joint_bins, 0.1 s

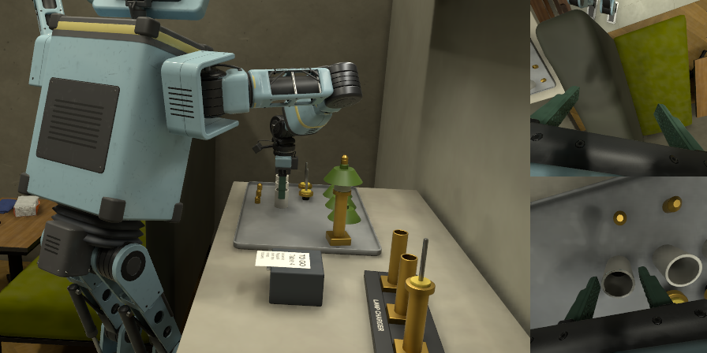R joints 115 45 -125 112 -96 61 -54, 424 -237 872, 0 0 -100, 86 50 0, 57. L joints 2 139 36 119 137 -78 46, 353 249 1213, 0 0 -100, 0 100 0, 110. Torso joints 475. Base. Camera -955 -1035 1382, 81 51 -28, 54 -84 4

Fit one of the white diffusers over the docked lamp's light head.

127 128 128 128 127 127 128 132 128 128 128 128 128 128 128 255 128 128 128 128
